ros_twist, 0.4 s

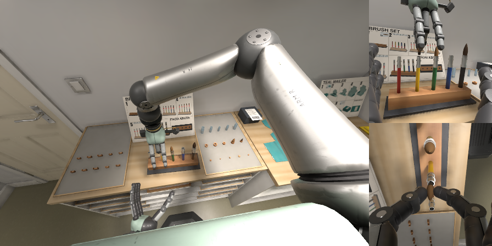R 445 63 195, 0 0 -100, -100 -1 0, 6, tips 0 -13 145, 23 89 139, 0 11 147, -23 90 139. L 268 95 164, 90 -32 31, -33 -94 0, 126, tips 0 76 145, 23 -74 147, 0 -74 147, -23 -74 147. Base. Head -8 48. Camera 130 -10 702, 66 -9 -74, -14 -99 0

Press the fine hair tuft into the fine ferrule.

right_twist: {linear: {x: -0.001, y: 0.000, z: -0.007}, angular: {x: 0.00, y: 0.00, z: 0.00}}
right_gripper: {position: 0.000}
right_thumb: {thumb_x: 0.000, thumb_y: 0.000, thumb_z: 0.000}
right_index: {index_x: 0.000, index_y: 0.000, index_z: 0.000}
right_middle: {middle_x: 0.000, middle_y: 0.000, middle_z: 0.000}
right_ring: {ring_x: 0.000, ring_y: 0.000, ring_z: 0.000}
left_twist: {linear: {x: 0.000, y: 0.000, z: 0.000}, angular: {x: 0.00, y: 0.00, z: 0.00}}
left_gripper: {position: 0.126}
left_thumb: {thumb_x: 0.000, thumb_y: 0.000, thumb_z: 0.000}
left_index: {index_x: 0.000, index_y: 0.000, index_z: 0.000}
left_middle: {middle_x: 0.000, middle_y: 0.000, middle_z: 0.000}
left_ring: {ring_x: 0.000, ring_y: 0.000, ring_z: 0.000}
cmd_vel: {linear: {x: 0.000, y: 0.000}, angular: {z: 0.000}}
head: {pan: 0.00, tilt: 0.00}
